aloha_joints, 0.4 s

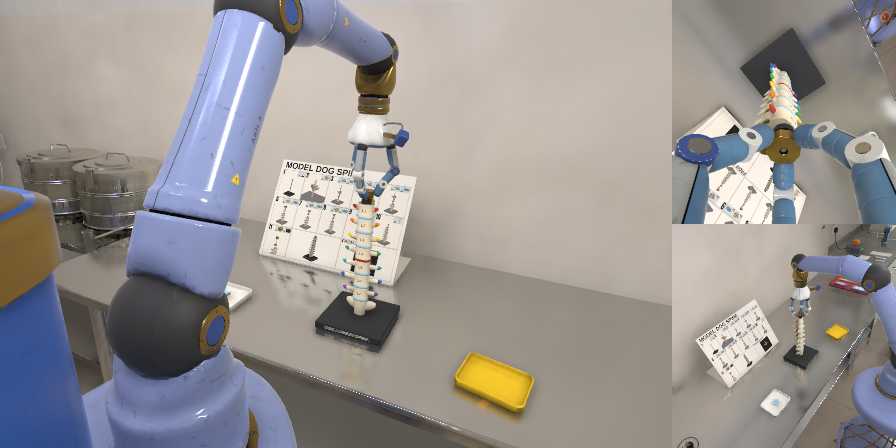R joints 15 25 -10 76 4 80 -121, 523 -182 306, 0 0 -100, -11 99 0, 22, tips 0 -18 146, 14 9 146, -19 11 147. Torso joints 530. Base. Camera -270 -190 525, 93 8 -35, 10 -99 4
[0.258, 0.434, -0.171, 1.324, 0.073, 1.394, -2.109, 0.15, 0.000, -0.018, 0.146, 0.014, 0.009, 0.146, -0.019, 0.011, 0.147, 0.530, 0.000, 0.000, 0.000]

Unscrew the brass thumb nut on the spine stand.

[0.319, 0.429, -0.082, 1.322, 0.034, 1.388, -2.749, 0.05, 0.000, -0.005, 0.140, -0.001, 0.000, 0.138, -0.004, -0.001, 0.138, 0.530, 0.000, 0.000, 0.000]
